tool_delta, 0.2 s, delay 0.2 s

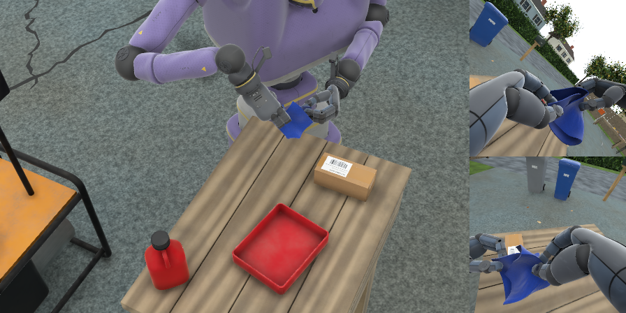R 47 1072 1059, 35 89 29, 40 13 -91, 2, tips 26 29 106, 26 47 106, 7 47 106. L 117 1109 1106, -92 3 -40, -40 -1 92, 0, tips 27 -32 105, 26 -46 105, 7 -46 105. Camera 2112, -5 75 66, 100 6 0

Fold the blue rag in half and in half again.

R500500500500500500498t501505498i500498499m500498499 L511504495500483500500t500495498i500504498m500504498
